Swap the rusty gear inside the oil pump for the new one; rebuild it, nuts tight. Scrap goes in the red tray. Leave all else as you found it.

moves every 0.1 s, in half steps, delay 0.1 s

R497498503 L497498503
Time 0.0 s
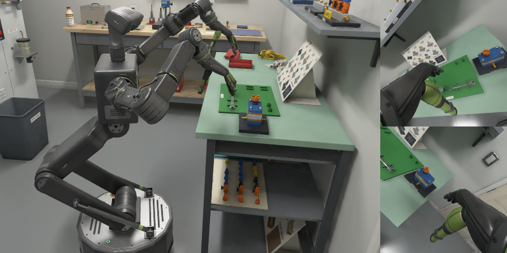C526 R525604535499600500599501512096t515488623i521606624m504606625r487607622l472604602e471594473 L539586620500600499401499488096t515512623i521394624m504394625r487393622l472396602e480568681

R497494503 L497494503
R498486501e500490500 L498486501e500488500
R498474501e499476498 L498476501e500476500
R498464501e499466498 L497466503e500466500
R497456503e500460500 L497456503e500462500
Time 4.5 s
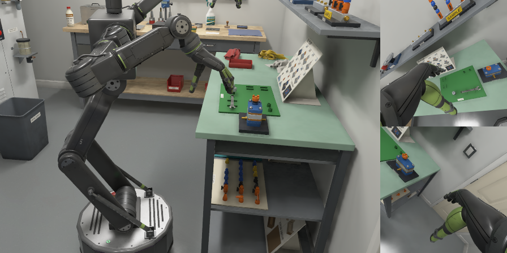C526 R517587493500600500599500512096t515488623i521606624m504606625r487607622l472604602e429569463 L539537620499600499401499488096t515512623i521394624m504394625r487393622l472396602e480518681

hold
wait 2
R497494503
R495494504
hold
R497496503
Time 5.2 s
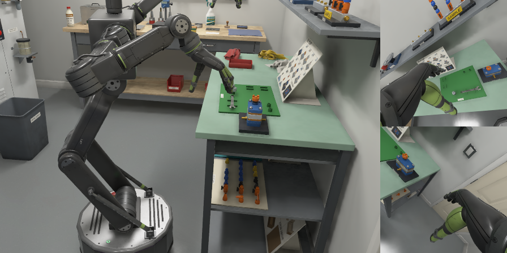C526 R516587494500600500599500512096t515488623i521606624m504606625r487607622l472604602e429569463 L539537620499600499401499488096t515512623i521394624m504394625r487393622l472396602e480518681

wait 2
L498500501
L506512501
L519538495502500499500
L534570487503500500500e532538492
L543600480503500500500e544558487
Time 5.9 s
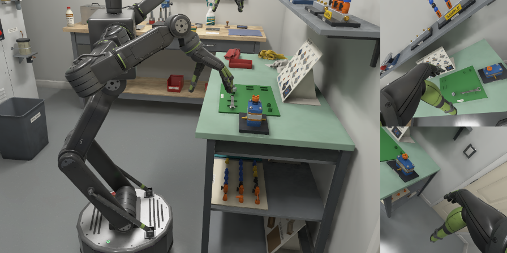C526 R516587494500600500599500512096t515488623i521606624m504606625r487607622l472604602e429569463 L542543619500600500401500488096t515512623i521394624m504394625r487393622l472396602e482520680

L547624472503502500500e547574484
L541642465504506499500e547586482
L529650457502508499500e545594478
L516648453499510498500e536596481
L501638452499512498500e527592480
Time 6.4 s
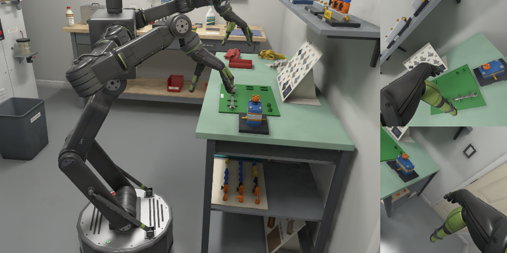C526 R517587494500600500599500512096t515488623i521606624m504606625r487607622l472604602e429569463 L554583608499600503400500494096t515512623i521394624m504394625r487393622l472396602e496546675

L493618454496512498500e520584481
L487594459494510499500
L485562473497506500500
L490532488499504498500
L496508498
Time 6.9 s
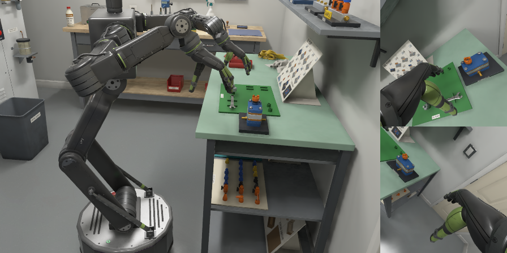C526 R517587494500600500599500512096t515488623i521606624m504606625r487607622l472604602e429569463 L552605599500600501400500501096t515512623i521394624m504394625r487393622l472396602e498560672

hold
hold
hold
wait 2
L495494504
hold
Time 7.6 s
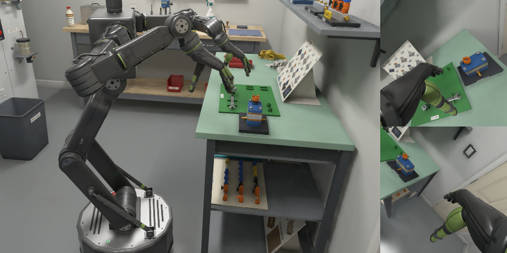C526 R517587494500600500599500512096t515488623i521606624m504606625r487607622l472604602e429569463 L552606599500600500400500502096t515512623i521394624m504394625r487393622l472396602e498561672

hold
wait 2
Lr500504501
Li501500500m501500500r500524499l501512505
Li502500500m502500500r501558481l504543504
Li502500500r502559455l507562480
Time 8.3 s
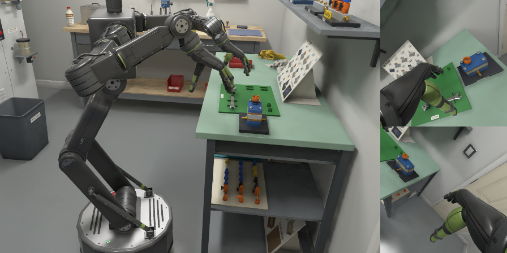C526 R517587494500600500599500512096t515488623i521606624m504606625r487607622l472604602e429569463 L552606599500600500400500501096t515512623i522395624m505394625r487424619l473413608e498561672

Lr503537450l505549456
Lr501510468l503521457
Lr501501490l500501476
Lr500500498l500499493
Lr500500498l500499497 B502499497
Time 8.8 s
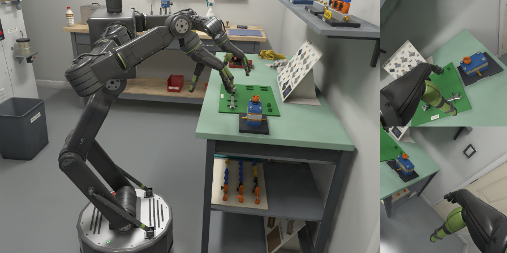C526 R517587494500600500599500512096t515488623i521606624m504606625r487607622l472604602e429569463 L552606599500600500400500501096t515512623i523394624m506394625r490461570l478461561e498561672

Lr500499496l501500499 B509494486
B518487470
Lr500500498 B525482459
Lr500500499 B524482460
B517488473
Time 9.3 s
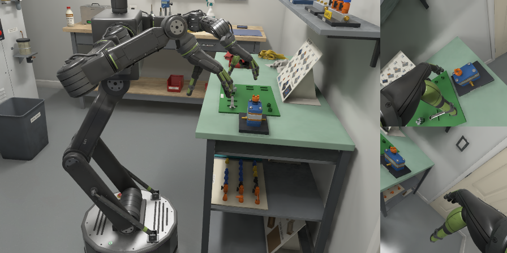C526 R516587478500600500600500502096t515488623i521606624m504606625r487607622l472604602e425569457 L561606579500600500401500512096t515512623i523394624m506394625r490460567l479461560e516561657

hold
hold
hold
hold
hold
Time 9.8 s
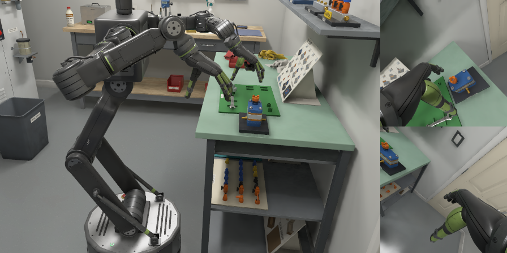C526 R513586477501600499600499500096t515488623i521606624m504606625r487607622l472604602e424569456 L561605577501600500401501514096t515512623i523394624m506394625r490460566l479461560e519560656

hold
hold
hold
hold
hold
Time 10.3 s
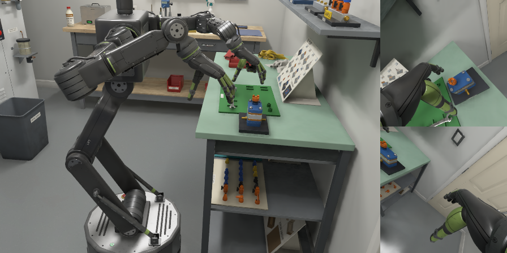C526 R515587476500600500600500500096t515488623i521606624m504606625r487607622l472604602e424569456 L563606576500600500401500514096t515512623i523394624m506394625r490460566l479461560e519561655

L513508500t500490501i500514501m500511500
L530520496t500488501i500515501m500512500
L543526495t500486501i501513500m500512500
L544526497t500488500i501511500m500512500
L533520499t500488500i500511500m500512500
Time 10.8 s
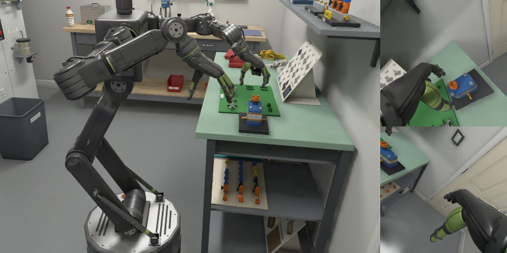C526 R515587476500600500600500500096t515488623i521606624m504606625r487607622l472604602e424569456 L571611574500600500401500514071t515497625i524412625m506409625r490460566l479461560e519564651

L520512502t500489500i500505500m500512500
L508506501t500496500i500504500m500505500
Lt500497500m500503500
R498498501 L498498501t500491499i499506499m500504499r500500499l500500499
Lt500498500i500501500m500501500l500500499
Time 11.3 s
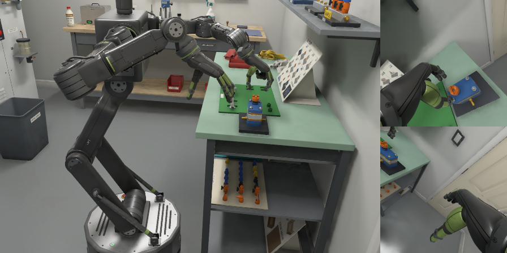C526 R515587476500600500600500500096t515488623i521606624m504606625r487607622l472604602e424569456 L574613574500600500401500514049t515485624i524421625m506420625r490460566l479461560e519565650

Lt501489499i500506500m500506499r500500498l500500499
Lt500503500i500498500m500499500r500500501l500500501
Li500498500r500500501l500500501
hold
hold
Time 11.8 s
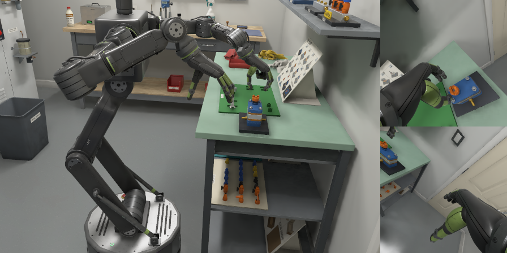C526 R515587476500600500600500500096t515488623i521606624m504606625r487607622l472604602e424569456 L574613574500600500401500514048t515484624i524421625m506421625r490460566l479461560e519565650

hold
L494518499t500499500
L492538496t500493500i500503500m500503500r500500499l500500499
L493540498t500499500i500501500m501500500r500500499l501500500
L496530501498500501500t500491499i500505499m500504499l500500499
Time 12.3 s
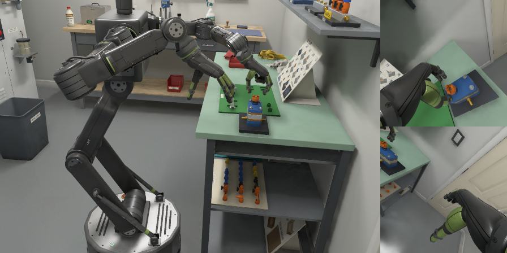C526 R515587476500600500600500500096t515488623i521606624m504606625r487607622l472604602e424569456 L573619573500600500401500514044t515481624i524423625m506422625r490460566l479461559e519569649

L497524503t500502500i501500500m500500501r500500501l500500501e501508494
L497520503i500499500
L497510503m500499501
hold
hold
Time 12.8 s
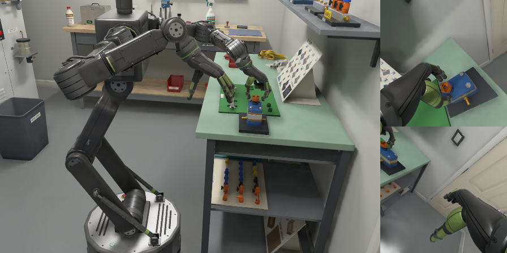C526 R515587476500600500600500500096t515488623i521606624m504606625r487607622l472604602e424569456 L573624573500600500401500514046t515483624i524423625m506423626r490460567l479461560e519571650

Ll500500499
Lt500495500i500504500m500506499
hold
Li500504500m500505500
Lt500496500i500504500m500504500
Li500504500m500504500
Lt500497500i500504500m500505500
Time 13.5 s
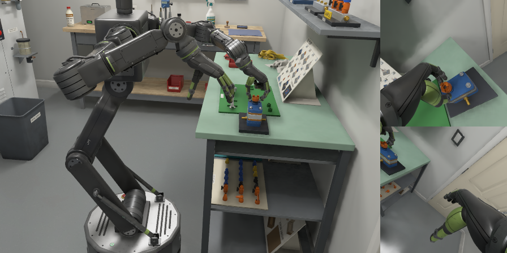C526 R515587476500600500600500500096t515488623i521606624m504606625r487607622l472604602e424569456 L573624573500600500401500514033t515477624i524428625m506430625r490460567l478461559e519571650

Lt500497500i500504500m500504500
Lt500496500i500504500m500504500
Li500504500m500505500
Lt500501500i500504500m501500500
Li500504500m500499500
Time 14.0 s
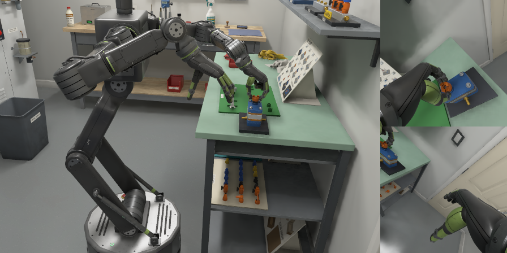C526 R515587476500600500600500500096t515488623i521606624m504606625r487607622l472604602e424569456 L573624574500600500401500514026t515475625i524434625m506435626r490460567l478461559e519570650

Lt500492498i500502499m500504498r500500499
Lt502478494i499507498m499511496r500500497l501500498
Lt502477493i499508497
Lt502477493i498510497m499511496r500500497l501499497
Lt502476492i498511496m500512495r500500497
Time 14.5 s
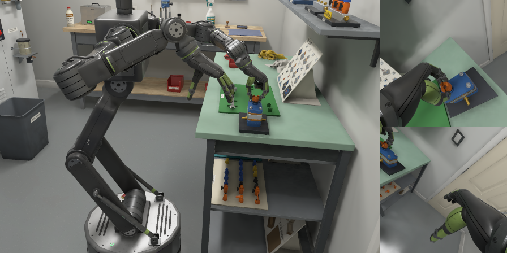C526 R515587476500600500600500500096t515488623i521606624m504606625r487607622l472604602e424569456 L573624573500600500401500514023t515473624i524435625m506435625r490460564l479461557e519571650

Lr500500497l501500498
Lr500500497l500500498
Lr500500497l500500498
L498496501
L498490501i498510497r500499497l500499498
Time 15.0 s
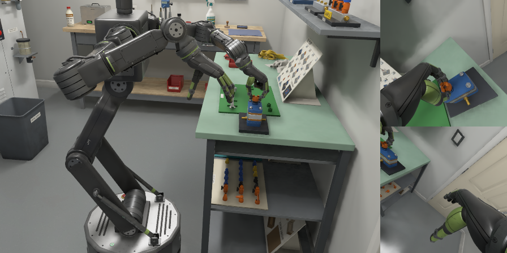C526 R515587476500600500600500500096t515488623i521606624m504606625r487607622l472604602e424569456 L573624573500600500401500514022t515473624i524435625m506435625r490460559l479460554e519571650

L498480501
L498466501t502474492i498511497m499513495l500499498
L498452501t503471490i498513496m499515494r499499499
L497454503t503468487i498515495m499516493l500499499
L497468503r500499499
